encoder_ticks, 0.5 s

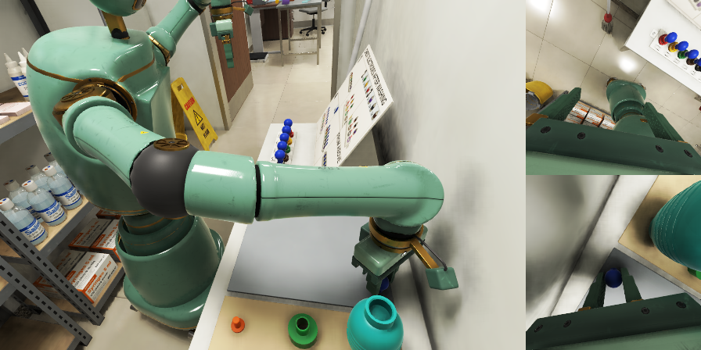R joints 111 57 -113 61 -106 91 -142, 592 -506 30, 1 0 -100, -89 -46 0, 28. L joints 144 58 -97 130 163 -119 113, 374 227 249, 0 0 -100, 0 -100 0, 110. Torso joints 194. Camera 410 -754 489, 2 79 -61, 99 -10 -11
3316,2693,768,2741,847,3082,433,28,3690,2705,943,3523,3904,689,3336,110,194

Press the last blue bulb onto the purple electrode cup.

3391,2714,757,2815,812,3147,448,17,3690,2705,943,3523,3904,689,3336,110,194
